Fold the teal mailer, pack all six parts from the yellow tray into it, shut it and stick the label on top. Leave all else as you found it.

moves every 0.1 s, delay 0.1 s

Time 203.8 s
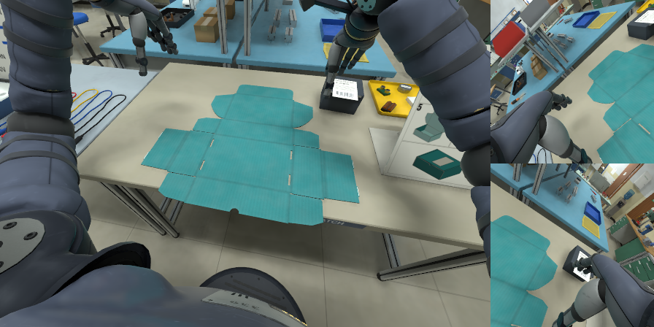C553 R555556360500600500533500594096t515488623i521606624m504606625r487607622l472604602e598548289 L452544364500600500468500405096t515512623i521394624m504394625r487393622l472396602e402560318 E519552

hold
R500498500 L500498500
R500494500e500494500 L500494500e500494500
R500487500e500487500 L500488500e500488500
R500481499e500482500 L500482499e500482500
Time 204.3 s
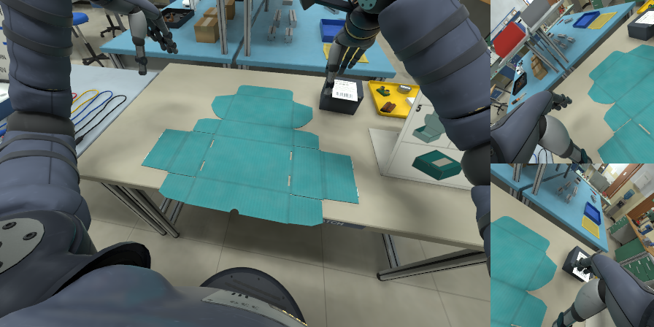C553 R555556360500600500533500594096t515488623i521606624m504606625r487607622l472604602e597548289 L452544364500600500468500405096t515512623i521394624m504394625r487393622l472396602e402559318 E519552

R500477499e499479500 L500477499e501478501
R500474500e499476501 L500474500e502476502
R500477500e499478500 L500476500e502478502
R500481500e500481500 L500481500e501481501
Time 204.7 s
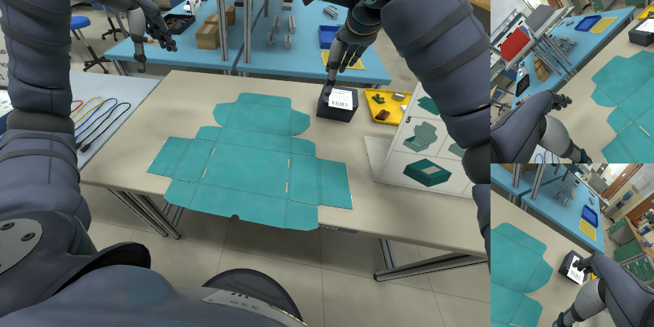C553 R555554360500600500533500594096t515488623i521606624m504606625r487607622l472604602e597547289 L452542364500600500468500405096t515512623i521394624m504394625r487393622l472396602e403558319 E519552

R500485500e500484500 L501485500e499484499
R500483500e500483500 L500483500e499482499
R500480499e500481500 L500479499e500480500
R500480499e500480500 L500479499e500480500
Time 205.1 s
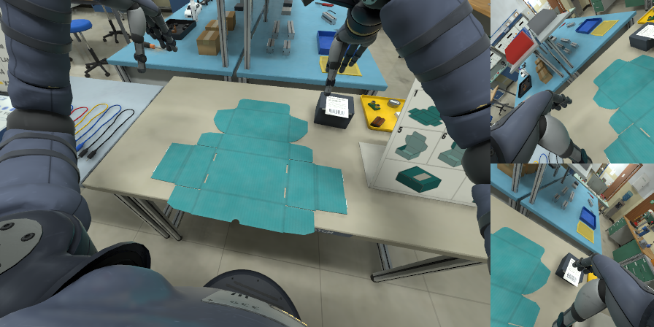C553 R555554360500600500533500594096t515488623i521606624m504606625r487607622l472604602e597547289 L452542364500600500468500405096t515512623i521394624m504394625r487393622l472396602e403558319 E519552

R500480500e500480500 L500480500e500480500
R500481500e500481500 L500482500e500481500
R500482500e500482500 L500482500e500482500
R500482500e500482500 L500482500e500482500
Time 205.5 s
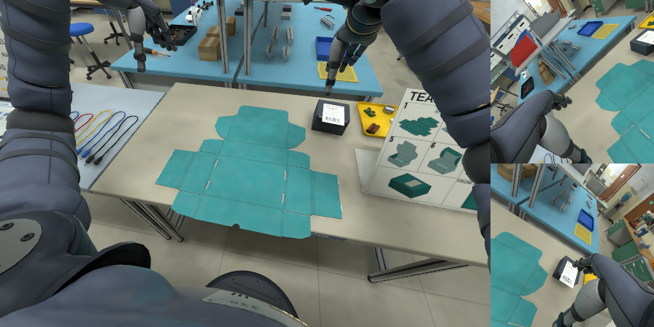C553 R555554360500600500533500594096t515488623i521606624m504606625r487607622l472604602e597547289 L452542364500600500468500405096t515512623i521394624m504394625r487393622l472396602e403558319 E519552

R500481500e500481500 L500481500e500481500
R500482500e500481500 L500482500e500482500
R500483500e501483500 L500483499e500483500
R501484500e500484500 L500484500e500484500
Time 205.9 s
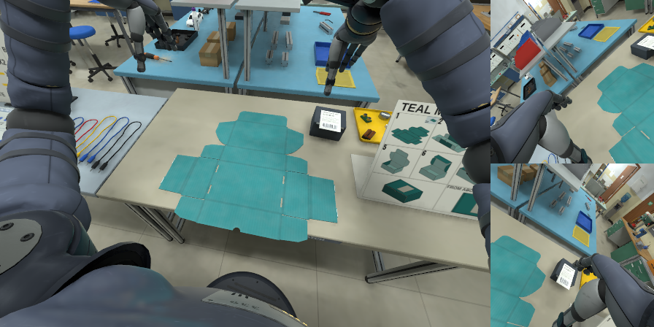C553 R555554360500600500533500594096t515488623i521606624m504606625r487607622l472604602e597547289 L452542364500600500468500405096t515512623i521394624m504394625r487393622l472396602e403558319 E519552

R501484499e500484500 L500484500e500484500
R500485499e500485500 L500484500e500484499
R500488500e501486499 L500488499e497485497
R500493500e501491499 L501494499e497491497
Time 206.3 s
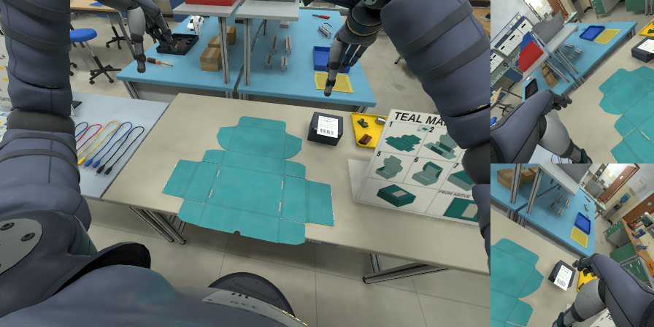C553 R555555360500600500533500594096t515488623i521606624m504606625r487607622l472604602e597548289 L452544364500600500468500405096t515512623i521394624m504394625r487393622l472396602e402559318 E519552

hold
hold
R500500500
hold
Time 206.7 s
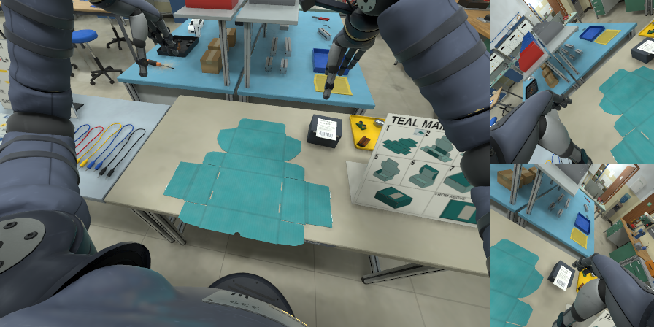C553 R555556360500600500533500594096t515488623i521606624m504606625r487607622l472604602e598548289 L452545364500600500468500405096t515512623i521394624m504394625r487393622l472396602e402560318 E519552

hold
B496500495
B488500483
B477501467
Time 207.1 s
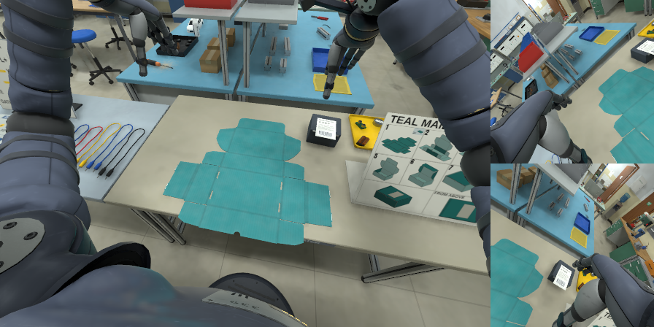C553 R555557360500600499533501594096t515488623i521606624m504606625r487607622l472604602e598548288 L452545363500600500468500405096t515512623i521394624m504394625r487393622l472396602e402559317 E519552

R502497496 L501497496 B467501452
L502497495 B459502441
R501498496 L502497497 B454503433
R500499498 B450503428
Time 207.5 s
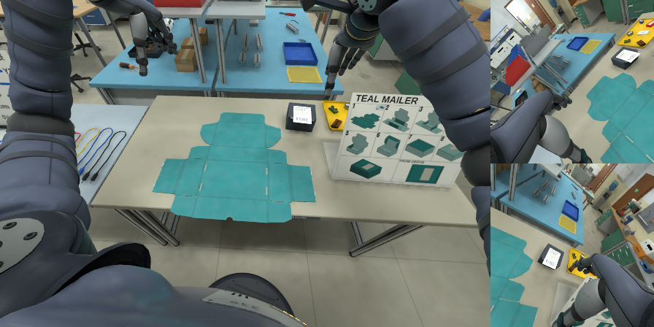C553 R555556360500600500533500594096t515488623i521606624m504606625r487607622l472604602e597548289 L452544364500600500468500405096t515512623i521394624m504394625r487393622l472396602e402560318 E519552

R500500500 B450503430
B452503432
B457503439
B464502450
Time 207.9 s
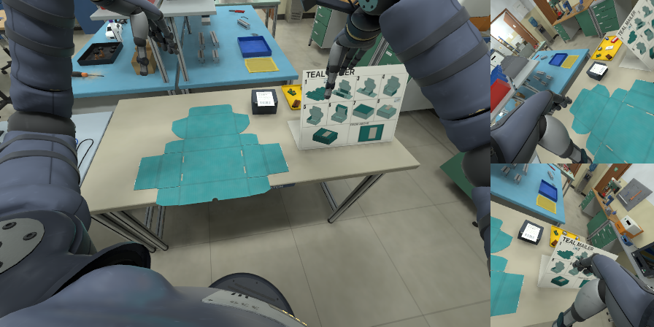C553 R555556360500600500533500594096t515488623i521606624m504606625r487607622l472604602e598549289 L452544364500600500468500405096t515512623i521394624m504394625r487393622l472396602e402560319 E519552

R499501502 L499501502 B473501464
B484501478
R497501503 L498502502 B494501493
L498502502 B500501508
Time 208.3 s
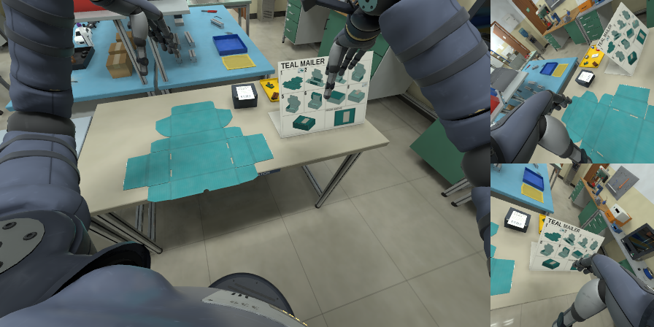C553 R555556360500600500533500595096t515488623i521606624m504606625r487607622l472604602e598549289 L452544364500600500468500405096t515512623i521394624m504394625r487393622l472396602e402560319 E519552

B503501523
R498500501 B504501536
L497499499 B504501548
R497499500 B505501559
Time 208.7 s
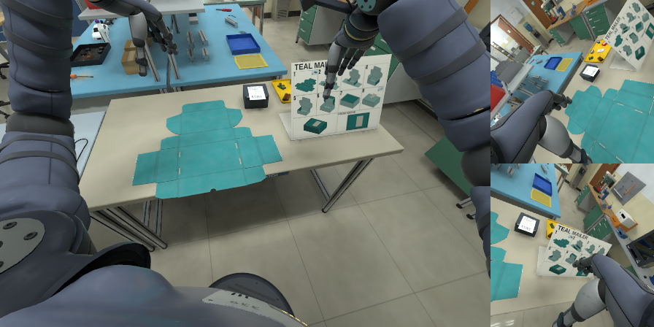C553 R554556360500600500533500594096t515488623i521606624m504606625r487607622l472604602e597548289 L452544364500600500468500405096t515512623i521394624m504394625r487393622l472396602e401560318 E519552

B506501567
L499500500 B506501572
B506501574
B506501574
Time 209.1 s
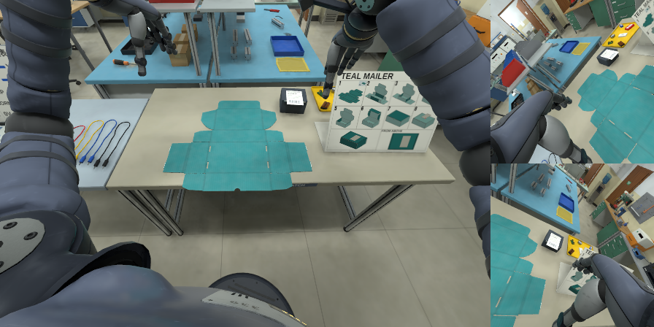C553 R554556360500600500533500594096t515488623i521606624m504606625r487607622l472604602e597548289 L451544363500600500468500405096t515512623i521394624m504394625r487393622l472396602e401559317 E519552

R499499499 B506501571
B505501565
B504501557
R502500499 B503501547
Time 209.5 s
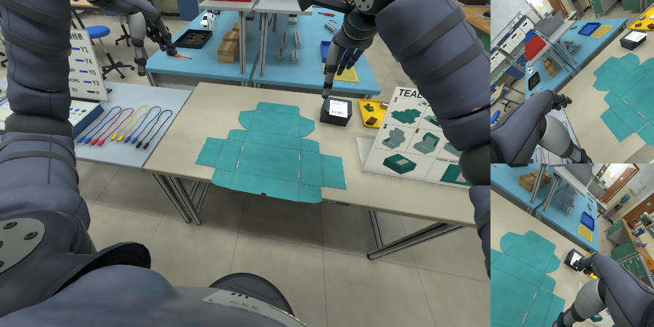C553 R554556360500600500533500594096t515488623i521606624m504606625r487607622l472604602e597548289 L451544363501600500468500405096t515512623i521394624m504394625r487393622l472396602e402560317 E519552

B503501535
L502500500 B502501521
R502500499 L503500500
R503500499 L503500500
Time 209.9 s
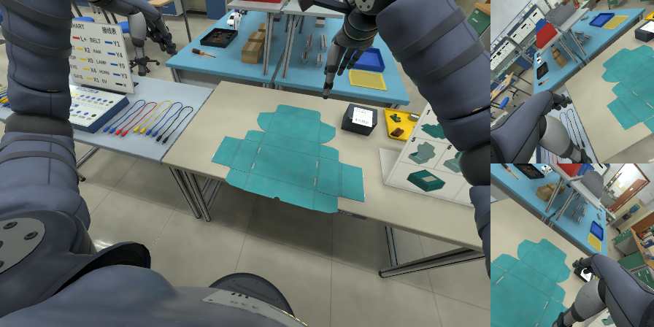C553 R554556360500600500533500594096t515488623i521606624m504606625r487607622l472604602e598548289 L452545364501600500468500405096t515512623i521394624m504394625r487393622l472396602e402560317 E519552

hold
hold
hold
hold
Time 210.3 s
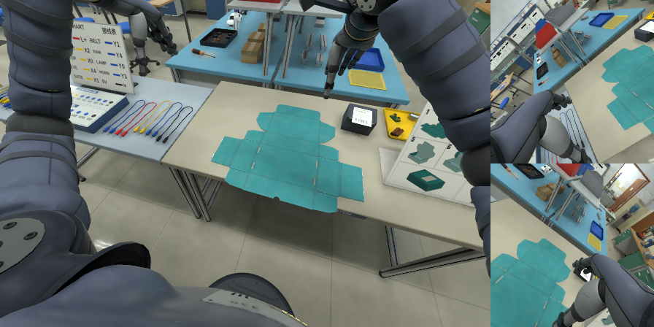C553 R555556360500600500533500594096t515488623i521606624m504606625r487607622l472604602e598548289 L452544364500600500468500405096t515512623i521394624m504394625r487393622l472396602e402560318 E519552

hold
hold
B500500500 E496500
E478498
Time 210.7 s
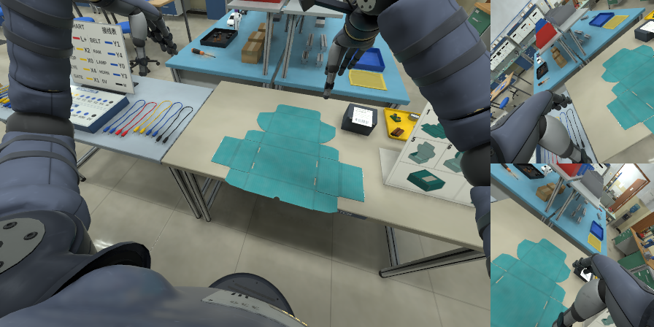C553 R554556360500600500532500595096t515488623i521606624m504606625r487607622l472604602e597548289 L451544363500600500468500405096t515512623i521394624m504394625r487393622l472396602e401560317 E519552

E453495
E435493
E438493
hold
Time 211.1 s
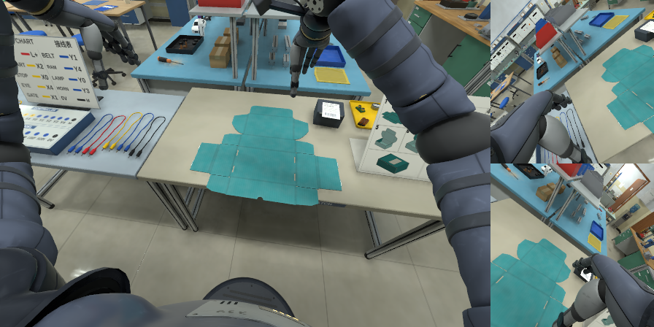C551 R524557368500600500511500599096t515488623i521606624m504606625r487607622l472604602e582549308 L423545348500600500490500401096t515512623i521394624m504394625r487393622l472396602e385560292 E506551

hold
hold
hold
hold
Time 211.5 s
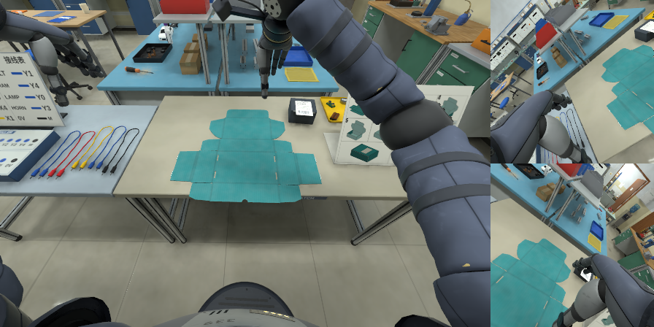C551 R515557369500600500504500600096t515488623i521606624m504606625r487607622l472604602e576549313 L415545343500600500496500400096t515512623i521394624m504394625r487393622l472396602e381560284 E502550

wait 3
Li499500500m500510500r500504501
Li497500500m500534493r500524499l501512505
Li495500500m501554471r501557481l505543504
Li495500500m502547457r502558455l507562480
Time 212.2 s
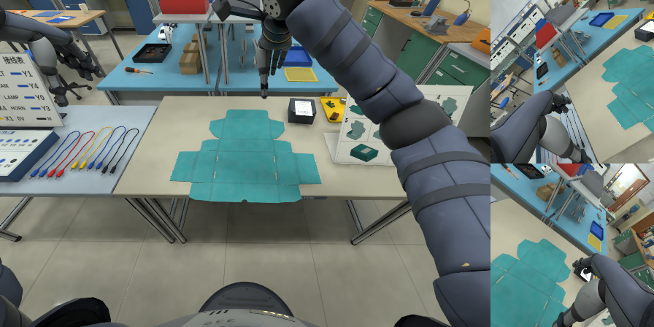C551 R515557369500600500504500600096t515488623i521606624m504606625r487607622l472604602e576549313 L415545343500600500496500400078t515512623i517395624m505442606r488440611l475428609e381560284 E502550

Lm502525463r503536451l505548456
Lr501510470l503520459
Lm500502493
Lm500500495r500500498l500499492
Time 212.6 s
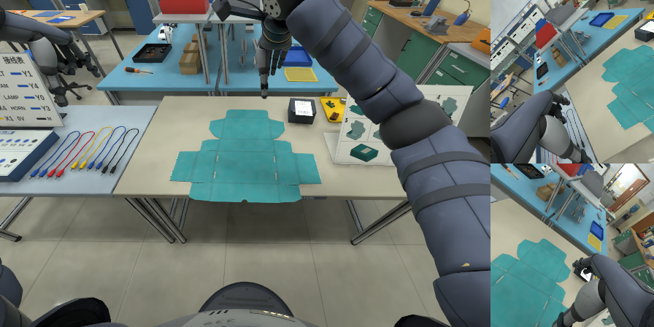C551 R515557369500600500504500600096t515488623i521606624m504606625r487607622l472604602e576549313 L415545343500600500496500400071t515512623i515395624m506457578r490461571l479462564e381560284 E502550

Lr500500498
Ll500499497
Lr500500498
Ri499500500m500493500r500499500 Lr500500498
Ri497500500m500467494r500480501l501492504
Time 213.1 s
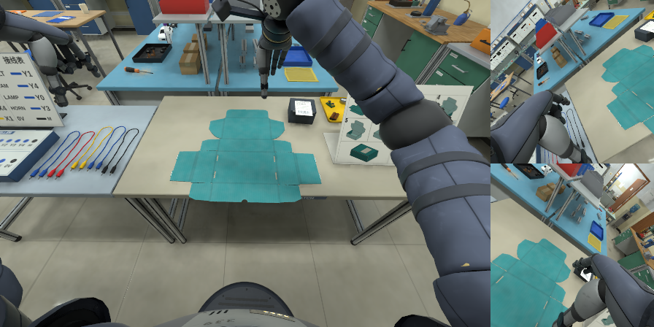C551 R515557369500600500504500600096t515488623i520606624m504601625r487605622l472604602e576549313 L415545343500600500496500400072t515512623i515395624m506456575r490461568l479461559e381560284 E502550

Ri495500500m501445473r501448487l503463506 Lr500500498
Rm502451457r502438457l507439486 Lr500499499
Ri497500500m502474462r502460448l506448460 Lr500499499
Rm501493480r502488463l504475456
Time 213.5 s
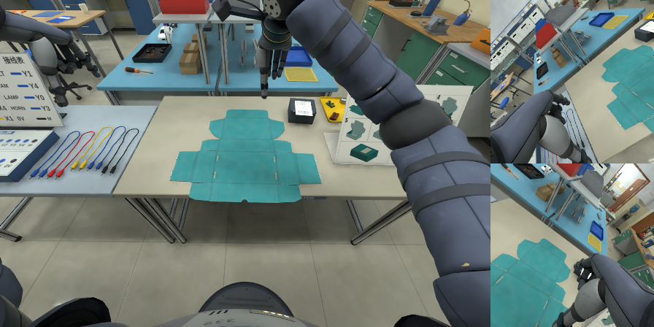C551 R515557369500600500504500600072t515488623i516604624m506545585r489540582l478542588e576549313 L416545343500600500496500400072t515512623i515395624m506456575r490460567l479461559e381560284 E502550

Rm500498493r501499488l500497472
Rm500500495r500500498l500500492
Rm500500496r500500498l501500498
Rr500500498l501500498
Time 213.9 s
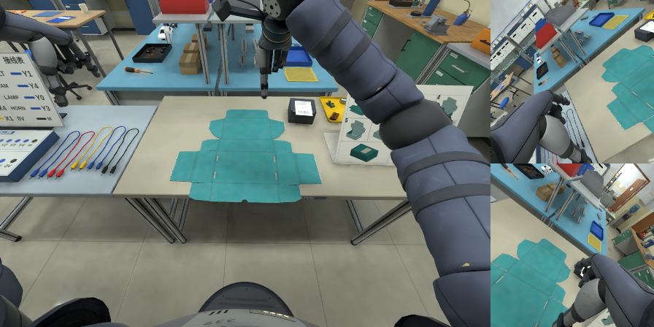C551 R515557369500600500504500600072t515488623i515605624m506544575r490540569l479538562e576549313 L416545343500600500496500400072t515512623i515395624m506456575r490460566l479461559e381560284 E502550

Rr500500498l500501498
Rr500500498
hold
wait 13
R511519501 L508522509e492500488
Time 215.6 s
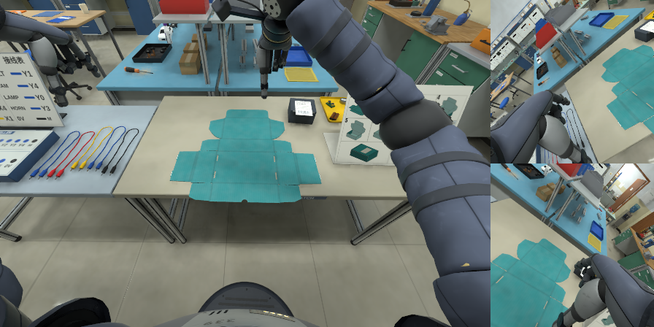C551 R515557369500600500504500600072t515488623i515605624m506544575r490540566l479539560e576549313 L416545343500600500496500400072t515512623i515395624m506456575r490460566l479461559e381560284 E502550

R522539503499500500500 L517543518499500500500e486499479
R528548504498500500500 L521552522498499500500e490503484
R528545504498499500500 L521552522
R528545504498499500500 L520553522499500500500
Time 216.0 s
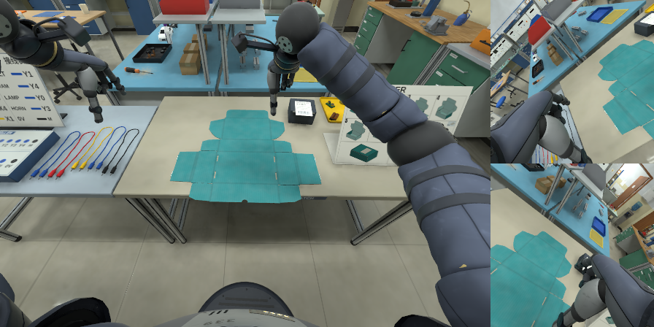C551 R525575370500600498504502600072t515488623i515605624m506544575r490540566l479539560e587561309 L423565351500600498497498400072t515512623i515395624m506456575r490460566l479461559e377562279 E502550

R528545504 L519553522498500500500
R528545504499500500500 L518553523
R528544504498500500500 L520553523499500500500
R527544504498500501500 L520553522e518527510
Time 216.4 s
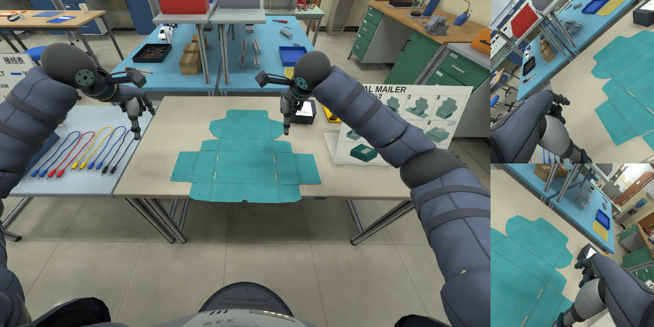C551 R537594372500600495503505600072t515488623i515605624m506544575r490540566l479539560e597571302 L431588361500600495497495400072t515512623i515395624m506456575r490460566l479461559e383572283 E502550

R527545504 L520552522499499500500
R527546504499499500500e517516483 L520553522499499500500
R527546505498499500500e514513484 L520553522
R528546505e511514485 L520553522499500500500
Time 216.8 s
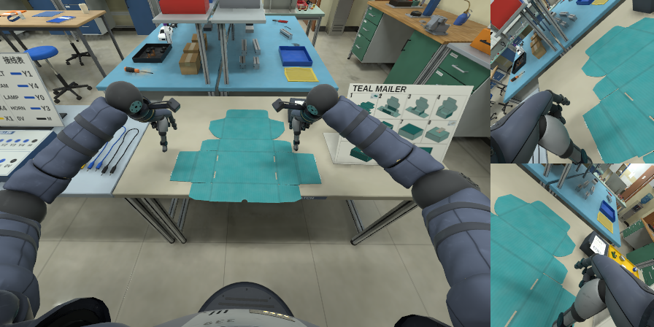C551 R549614374500600493502507600072t515488623i515605624m506544575r490540566l479539560e603579295 L440611370500600493498493400072t515512623i515395624m506456575r490460566l479461559e392583287 E502550

R527545504499500500500e510514485 L519552522
R522542502 L516549518500499500500
R516538500499500500500 L512544511500499500500
R508533498 L506536504
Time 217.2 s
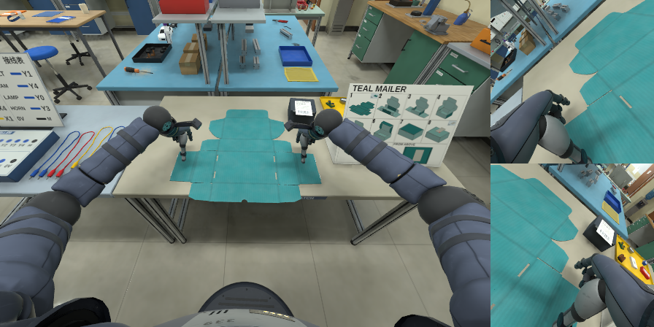C551 R559634375500600491502509600072t515488623i515605624m506544575r490540566l479539560e606584289 L447634378500600491498491400072t515512623i515395624m506456575r490460566l479461559e401591290 E502550

R503526497 L501528498
R500515491 L499516491
R499505484 L499505484
R499503477 L499502478
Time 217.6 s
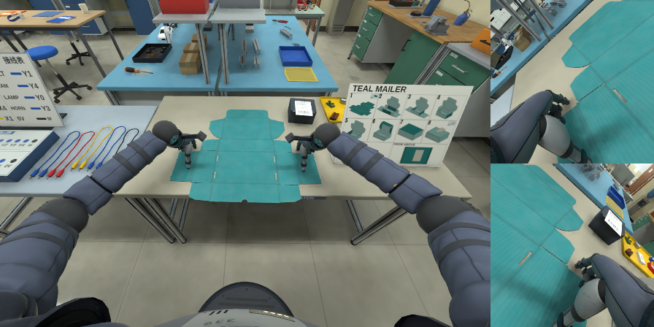C551 R559639370500600492502508600073t515488623i515608623m506544575r490540566l479539560e607588286 L447639374500600493498493400073t515512623i515392623m506456575r490460566l479461559e401594287 E502550

R499502474 L500502475i501503501
R499502470 L499501471
R500501465i501496502e517499482 L498500466i501504502
R500501463i501495502e518497482 L498500465i500505502
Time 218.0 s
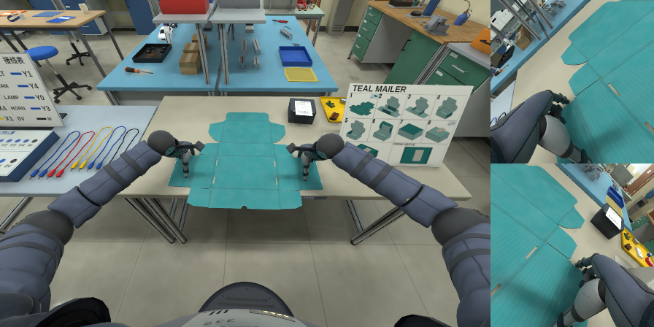C551 R559639359500600492502508600074t515488623i515609622m506544575r490540566l479539560e614588279 L447639363500600493498493400073t515512623i515392623m506456575r490460566l479461559e394595279 E502550

R500501465i501494502 L499500467i500505502e483495483
R500501472 L500500473
R499502480i500497501 L500501480i500504501
R499502488 L500501489
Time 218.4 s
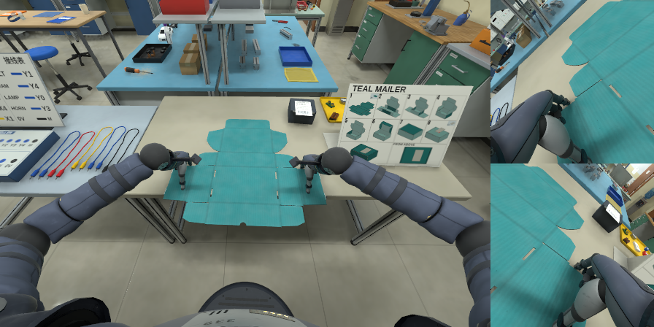C551 R559639348500600493502507600071t515488623i516603625m506544575r490540566l479539560e619588273 L447639351500600493499493400072t515512623i515395624m506456575r490460566l479461559e389593273 E502550

R499500495499500500500 L501499497499501500500
R493492497504496501500i500501500 L507490505499503500500
R484484495509490503500 L516481510500506500500
R477483488516484505500i500503499 L534483512501513500500i500498500
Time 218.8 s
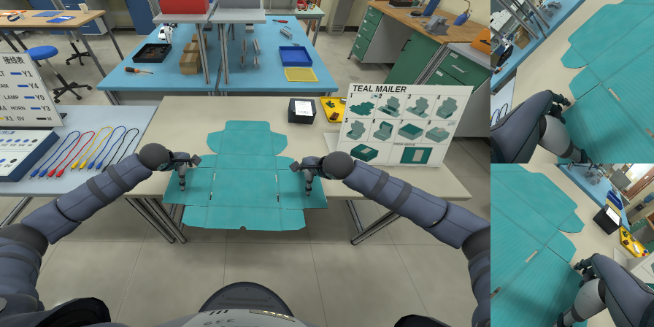C551 R554635345497600502492498600071t515488623i515604624m506544575r490540566l479539560e621587271 L452634353500600493492493401070t515512623i515397624m506456575r490460566l479461559e390593276 E502550

R473488480520480506500 L549493510502518499500
R470492476522479507500 L558498509502521499500i500498499
R468493475522478507500i500501500 L559499508502521499500i500499500
R465494471522479507500 L559498509503521499500
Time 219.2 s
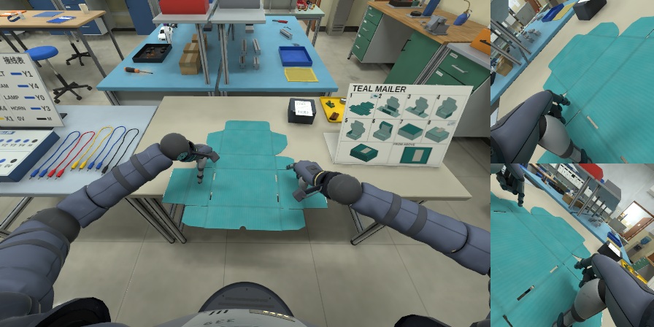C551 R540631336483594531463465586072t515488623i515605624m506544575r490540566l479539560e626589259 L476633357499600496462495408072t515512623i515394624m506456575r490460566l479461559e402596287 E502550

R463494465520481506500 L554497508503520499500
R461496458514486504500 L534497505502512499500
R460498453507493503500e488524482
R459503452 L499500500
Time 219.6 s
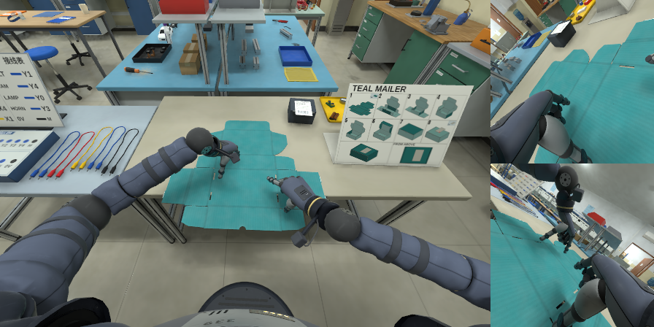C551 R525629321472586542453449572071t515488623i515604624m506544575r490540566l479539560e623597249 L488632359499600498448497414072t515512623i515394624m506456575r490460566l479461559e411597293 E502550

R459508454501499500500 L498500500
R461515459
R466519464500500500500
R480514478
